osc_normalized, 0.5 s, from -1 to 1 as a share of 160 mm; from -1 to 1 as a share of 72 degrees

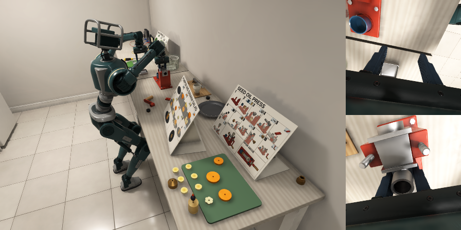R 457 21 125, 0 -1 -100, -98 19 0, 34. L 345 187 193, 0 0 -100, -98 20 0, 62. Base. Camera -256 -1481 785, 38 74 -55, 87 -49 -5

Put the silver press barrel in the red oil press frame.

[0.000, 0.000, -0.028, 0.000, 0.000, 0.000, 0.06, 0.000, 0.000, 0.000, 0.000, 0.000, 0.000, -0.12, 0.000, 0.000, 0.000]
